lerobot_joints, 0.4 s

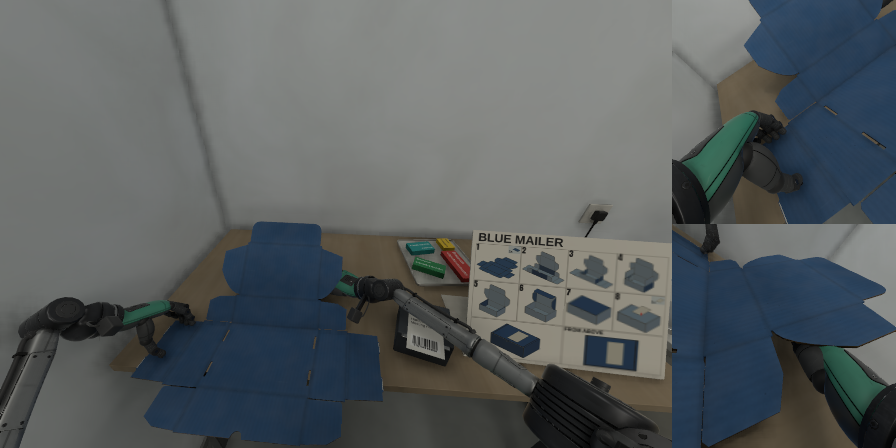R joints 52 27 -55 70 74 -28 -30, 644 -46 744, 26 27 -93, 65 67 37, 28, tips 56 104 75, 26 140 101, 4 153 102, -17 145 97, -40 123 85. L joints 25 23 16 86 50 -82 -32, 538 345 769, -5 -23 -97, -93 37 -4, 67, tips 17 -7 124, 21 -91 125, 4 -89 125, -12 -90 121, -28 -92 108. Torso joints 215. Base. Camera 162 -12 1289, 86 -9 -50, -9 -100 1
{"right_j1.pos": 51.9, "right_j2.pos": 26.6, "right_j3.pos": -54.9, "right_j4.pos": 69.6, "right_j5.pos": 74.3, "right_j6.pos": -27.9, "right_j7.pos": -30.3, "right_grip.pos": 29, "right_thumb_x.pos": 55.7, "right_thumb_y.pos": 103.8, "right_thumb_z.pos": 74.6, "right_index_x.pos": 26.5, "right_index_y.pos": 140.3, "right_index_z.pos": 100.9, "right_middle_x.pos": 4.0, "right_middle_y.pos": 153.4, "right_middle_z.pos": 101.8, "right_ring_x.pos": -17.4, "right_ring_y.pos": 145.0, "right_ring_z.pos": 97.3, "right_little_x.pos": -39.6, "right_little_y.pos": 123.2, "right_little_z.pos": 84.8, "left_j1.pos": 24.5, "left_j2.pos": 22.6, "left_j3.pos": 15.8, "left_j4.pos": 85.8, "left_j5.pos": 50.3, "left_j6.pos": -82.1, "left_j7.pos": -31.6, "left_grip.pos": 70, "left_thumb_x.pos": 16.5, "left_thumb_y.pos": -7.4, "left_thumb_z.pos": 124.4, "left_index_x.pos": 21.1, "left_index_y.pos": -90.6, "left_index_z.pos": 125.3, "left_middle_x.pos": 4.1, "left_middle_y.pos": -89.1, "left_middle_z.pos": 124.7, "left_ring_x.pos": -12.2, "left_ring_y.pos": -89.9, "left_ring_z.pos": 121.3, "left_little_x.pos": -27.6, "left_little_y.pos": -92.3, "left_little_z.pos": 108.1, "t1.pos": 214.6, "forward.pos": 0.0, "left.pos": 0.0, "turn_left.pos": 0.0}

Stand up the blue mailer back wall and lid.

{"right_j1.pos": 52.5, "right_j2.pos": 25.7, "right_j3.pos": -54.9, "right_j4.pos": 68.3, "right_j5.pos": 74.5, "right_j6.pos": -28.0, "right_j7.pos": -30.8, "right_grip.pos": 30, "right_thumb_x.pos": 55.8, "right_thumb_y.pos": 103.8, "right_thumb_z.pos": 74.6, "right_index_x.pos": 26.8, "right_index_y.pos": 143.0, "right_index_z.pos": 97.2, "right_middle_x.pos": 4.0, "right_middle_y.pos": 153.3, "right_middle_z.pos": 102.4, "right_ring_x.pos": -17.4, "right_ring_y.pos": 145.1, "right_ring_z.pos": 97.2, "right_little_x.pos": -39.6, "right_little_y.pos": 123.1, "right_little_z.pos": 85.3, "left_j1.pos": 23.7, "left_j2.pos": 22.0, "left_j3.pos": 16.1, "left_j4.pos": 84.1, "left_j5.pos": 50.6, "left_j6.pos": -80.9, "left_j7.pos": -33.3, "left_grip.pos": 89, "left_thumb_x.pos": 11.4, "left_thumb_y.pos": 9.0, "left_thumb_z.pos": 122.7, "left_index_x.pos": 21.0, "left_index_y.pos": -90.3, "left_index_z.pos": 126.0, "left_middle_x.pos": 2.9, "left_middle_y.pos": -93.9, "left_middle_z.pos": 125.9, "left_ring_x.pos": -13.8, "left_ring_y.pos": -92.6, "left_ring_z.pos": 121.3, "left_little_x.pos": -27.6, "left_little_y.pos": -92.3, "left_little_z.pos": 108.2, "t1.pos": 213.6, "forward.pos": -0.1, "left.pos": 0.0, "turn_left.pos": 0.0}
